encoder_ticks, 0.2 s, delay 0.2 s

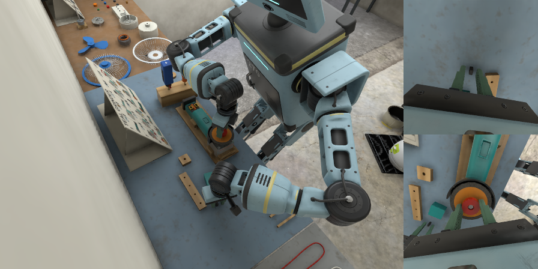R joints 101 -6 -83 102 78 -101 160, 322 113 126, 1 0 -100, -81 -59 0, 38. L joints 94 65 -87 112 -104 79 -48, 439 336 25, 0 1 -100, 99 -11 0, 25. Torso joints 423. Base. Camera 633 588 861, -25 -54 -81, -92 39 3
3201,1976,1101,3207,2936,900,3869,38,3123,2784,1057,3323,861,2948,1502,25,423,0,0,2048

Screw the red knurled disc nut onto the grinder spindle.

3203,1973,1103,3205,2940,896,3871,28,3122,2784,1057,3323,860,2947,1502,25,423,0,0,2048
